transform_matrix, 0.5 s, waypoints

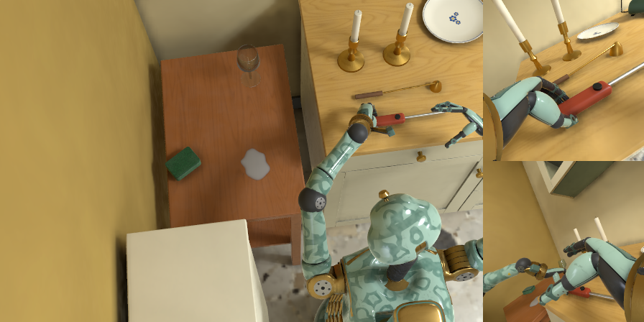R 402 -182 1012, -14 97 -17, 91 20 37, 81, tips 13 -10 103, 18 89 104, 3 90 105. L 509 -39 877, 3 -40 -91, -100 0 -4, 29, tips 13 -17 105, 18 -60 106, 4 -59 106. Camera -262 292 2499, 40 4 -92, -10 -99 -8
right matrix: -0.392 0.909 -0.141 0.402 0.106 0.197 0.975 -0.182 0.914 0.367 -0.173 1.012; gripper: 0.081; thumb: 0.013 -0.010 0.103; index: 0.018 0.089 0.104; middle: 0.003 0.090 0.105
left matrix: -0.013 -0.999 0.033 0.509 -0.915 -0.001 -0.403 -0.039 0.403 -0.035 -0.915 0.877; gripper: 0.029; thumb: 0.013 -0.017 0.105; index: 0.018 -0.060 0.106; middle: 0.004 -0.059 0.106

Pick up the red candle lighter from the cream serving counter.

right matrix: -0.393 0.909 -0.140 0.402 0.108 0.197 0.974 -0.182 0.913 0.368 -0.175 1.012
left matrix: -0.013 -0.999 0.032 0.509 -0.915 -0.001 -0.403 -0.038 0.402 -0.035 -0.915 0.891; gripper: 0.009; thumb: 0.016 -0.047 0.094; index: 0.017 -0.038 0.099; middle: 0.004 -0.048 0.102
